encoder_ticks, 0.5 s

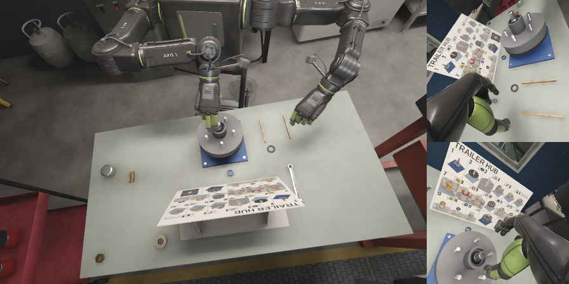R joints 102 1 -87 103 66 -96 100, 406 114 1109, 1 2 -100, 100 2 1, 71, tips 15 4 124, 24 89 125, 6 90 126, -10 40 66, -22 39 59. L joints 115 111 -111 122 101 -64 -31, 315 407 1014, 1 0 -100, -77 64 -1, 35, tips 15 -12 124, 15 -81 125, 6 -43 74, -10 -41 66, -21 -39 60. Torso joints 470. Base. Camera 764 252 1761, -37 -18 -91, -20 97 -11
3212,2058,1062,3225,2799,951,3184,71,15,4,124,24,89,125,6,90,126,-10,40,66,-22,39,59,3359,3310,781,3439,3199,1323,1700,35,15,-12,124,15,-81,125,6,-43,74,-10,-41,66,-21,-39,60,470,0,0,2048

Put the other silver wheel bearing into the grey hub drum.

3212,2052,1060,3217,2798,951,3183,71,15,4,124,24,89,125,6,90,126,-10,40,65,-21,39,59,3359,3310,778,3431,3203,1323,1691,35,15,-12,124,15,-81,125,6,-43,73,-10,-40,65,-21,-39,60,470,81,-90,2221
